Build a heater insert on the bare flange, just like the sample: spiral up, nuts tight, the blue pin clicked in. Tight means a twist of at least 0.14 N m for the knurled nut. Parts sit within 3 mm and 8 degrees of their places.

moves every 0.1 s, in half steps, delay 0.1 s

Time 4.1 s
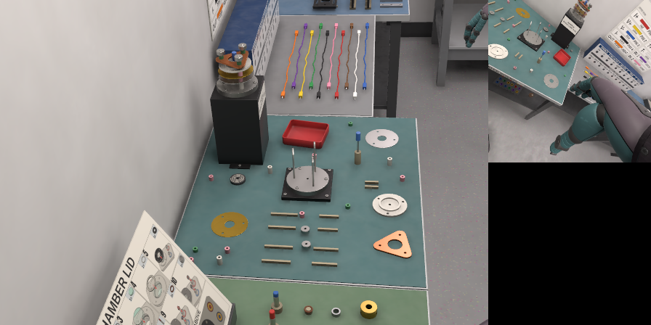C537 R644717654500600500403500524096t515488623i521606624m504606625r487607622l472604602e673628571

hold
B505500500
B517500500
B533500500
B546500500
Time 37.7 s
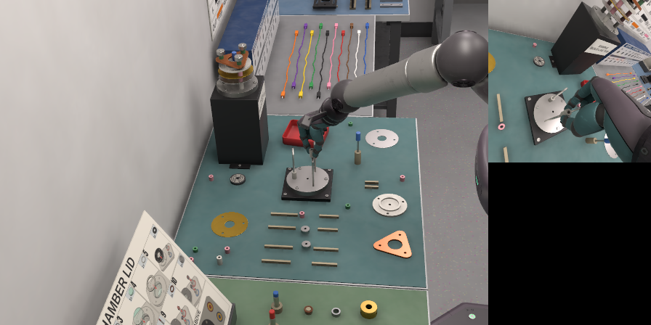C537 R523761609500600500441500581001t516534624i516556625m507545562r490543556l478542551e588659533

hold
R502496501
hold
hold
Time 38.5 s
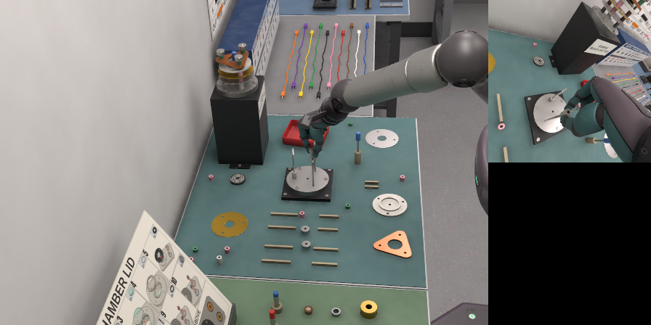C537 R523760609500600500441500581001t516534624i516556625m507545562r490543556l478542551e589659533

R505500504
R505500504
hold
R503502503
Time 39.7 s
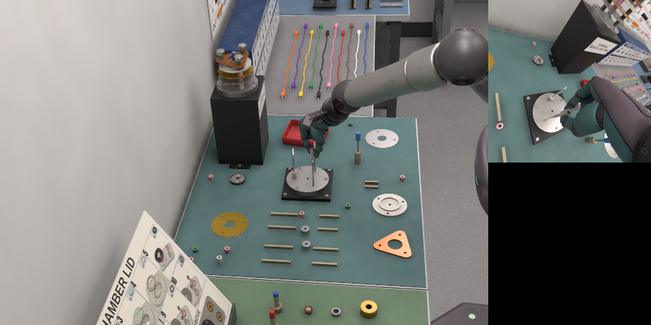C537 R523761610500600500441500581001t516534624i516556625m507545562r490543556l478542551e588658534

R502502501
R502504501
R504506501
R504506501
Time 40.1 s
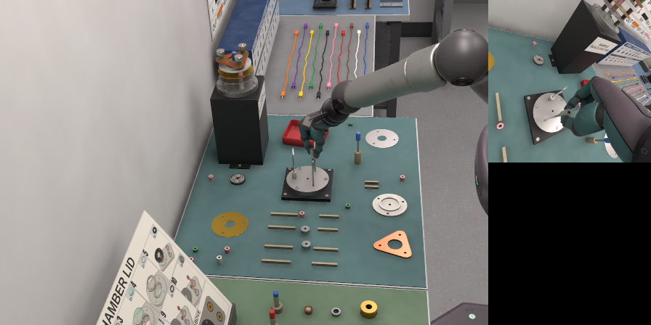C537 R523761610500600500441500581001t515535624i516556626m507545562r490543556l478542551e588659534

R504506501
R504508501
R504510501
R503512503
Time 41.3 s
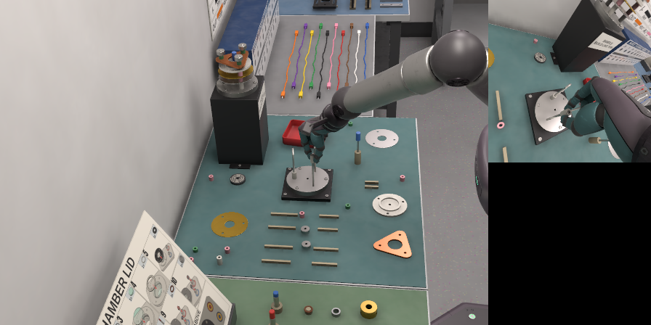C537 R523765610500600500441500581001t515535624i516556626m507545562r490543556l478542551e586659535

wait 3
R503500503
R501504503
R501508503
R501510503
R502498501
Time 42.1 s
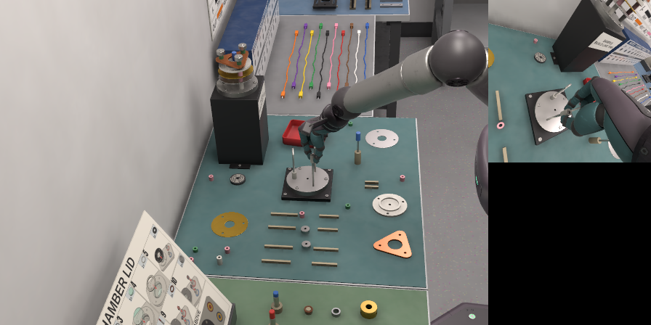C537 R523766610500600500441500581001t515534624i516556626m507545562r490543556l478542551e586660536

hold
R504490501
hold
hold
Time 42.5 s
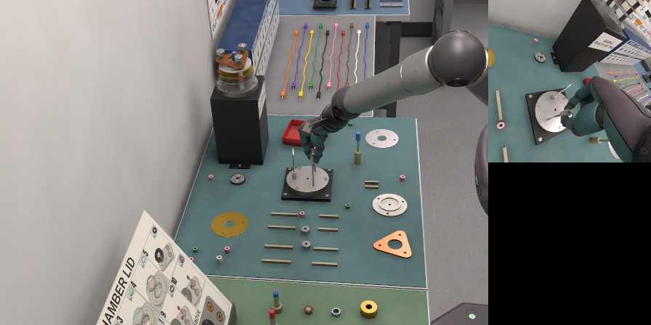C537 R523765610500600500441500581001t515534624i516556626m507545562r490543556l478542551e586659535

hold
Rt502511497i502489496
R502498501t502509497i502491496
Rt501508498i501492497
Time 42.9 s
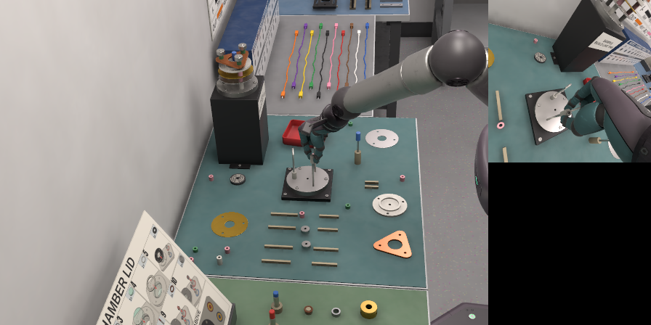C537 R523765610500600500441500581001t515534624i516556625m507545562r490543556l478542551e586659535

R500502500t501507498
R502504501i501493498m500500501
R502506501t501506498i501494498r500499501l501499501
R502506501m500500502
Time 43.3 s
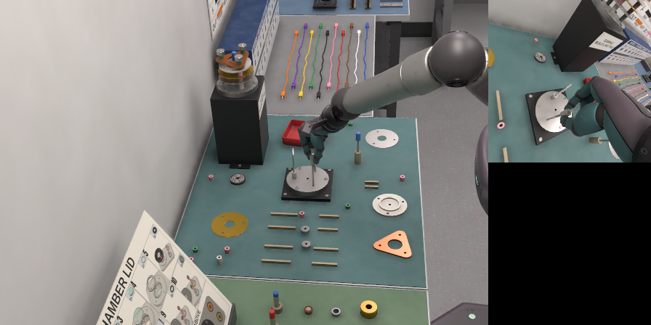C537 R523766610500600500441500581002t515534624i516557625m507545563r490543556l478542551e586660535

R501508503r500499502
R501510503m500499502l500500501
R502510501
R502510501
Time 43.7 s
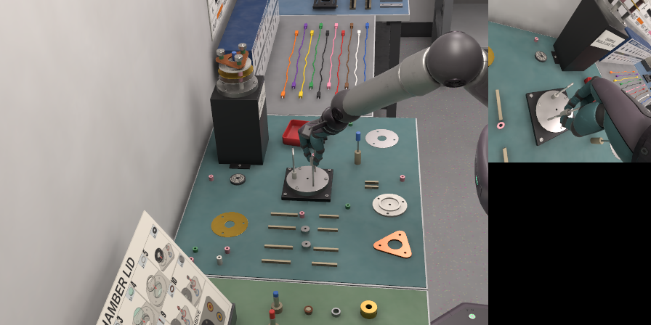C537 R523768610500600500441500581002t515534624i516556625m507544565r490542558l478541552e585660536

R502510501
R504510501
R504508501
R503506503
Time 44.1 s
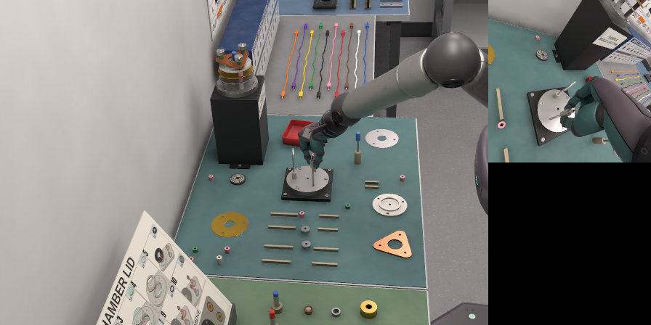C537 R523770610500600500441500581002t515534624i516556625m507544565r490542558l478541552e584661537

hold
hold
hold
R502498501t500504499i500496499m500500501r500500501l501499501
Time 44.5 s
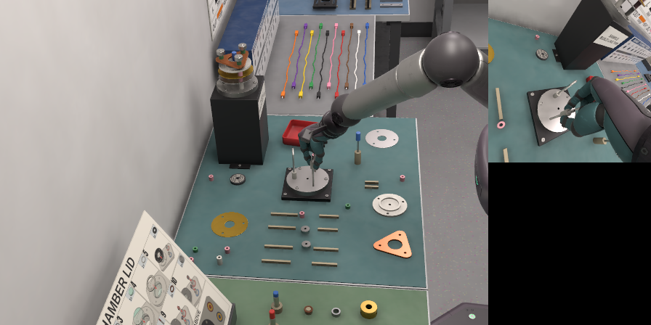C537 R523770610500600500441500581002t515533624i516556625m507544565r490542558l478541552e583661537

R502496501t500502500i500498500l500500501
R502490501t500499500i500501500m500500499r500500499l500501500
R502486501t500497500i500503500m500500499r500500499l500501499
R502486501t500495500i499505500
Rt500490500i499512500m500500502r500499503l501498502
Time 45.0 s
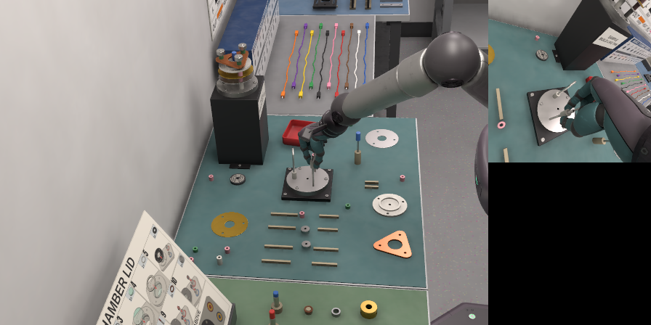C537 R523769610500600500441500581005t515531624i516558626m507544565r490542558l478542552e584660536

Rt500494500i499510500m499500504r500499505l500499503
Rr500499503l501498505
Rr500500502
Rm500500502r500500502l501499503
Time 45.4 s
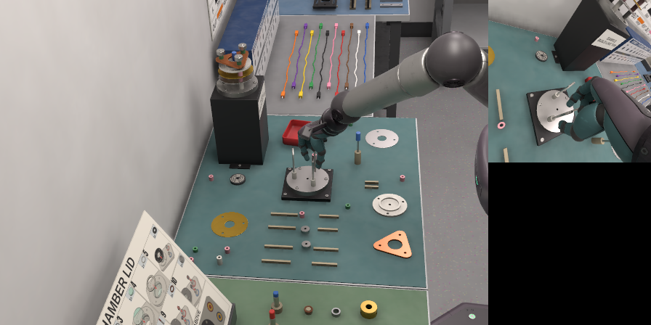C537 R523768610500600500441500581017t515524624i515569626m506544569r490541562l478540556e585660536

R504498501m500500502l500500502
R504490501m500500502r500500502l500500502
R504480501m500500502r500500502
R504464501m500500502
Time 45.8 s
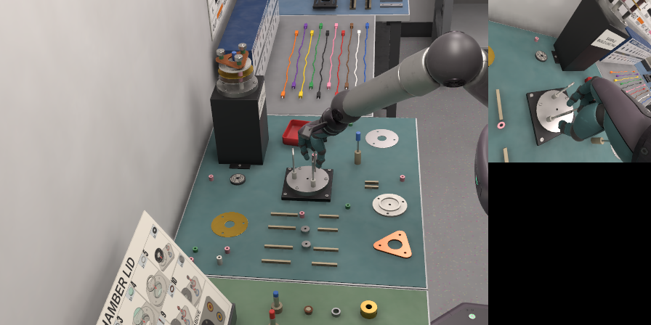C537 R523767610500600500441500581017t515524624i515570626m506544571r490541564l479539559e585660536

R500452500500498500500m500500502
R492448493500492500500m500500502r500499501
R481454482500486500500m500500502
R466468466500478500500m500500502
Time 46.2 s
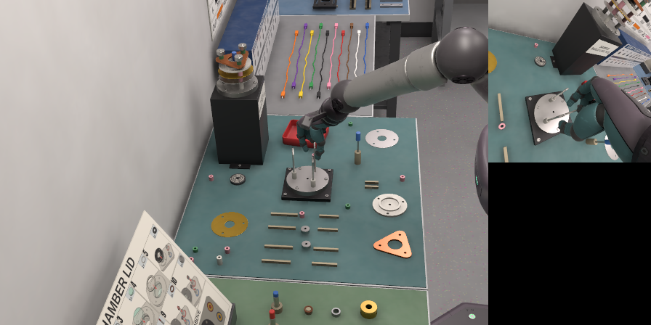C537 R521758608500600500438500579017t515524624i515570626m506543573r490540566l479539560e590657535

R453482453500470500500
R442492443500464500500
R439496439499462502500
R439498439499462502500
